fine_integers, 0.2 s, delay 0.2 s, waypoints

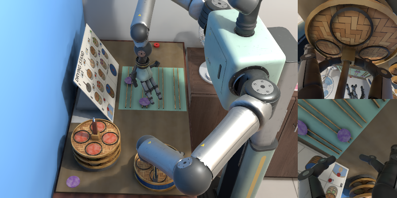R 357 -265 127, 3 2 -100, -54 84 1, 57, tips 0 -38 135, 23 102 129, 0 36 137, -23 101 131. L 339 101 83, -28 -44 -85, 95 -28 -16, 25, tips 0 24 129, 23 -89 140, 0 -19 130, -23 -93 137. Camera 559 983 1332, -13 -69 -71, -99 16 2
35719,-26487,12688,-8714,29862,230,5687,0,-3815,13533,2303,10244,12891,0,3642,13667,-2303,10088,13078,33882,10139,8270,22516,17566,-7638,2537,0,2363,12859,2303,-8917,13984,0,-1944,13029,-2303,-9340,13695

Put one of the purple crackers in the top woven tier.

32743,-38147,10688,-16305,26669,233,5725,0,-3855,13568,2303,10321,12845,0,3652,13658,-2303,10308,12930,33864,10152,11270,22509,17623,-7612,1080,0,2083,12777,2303,-9153,13782,0,-1477,12857,-2303,-9158,13811
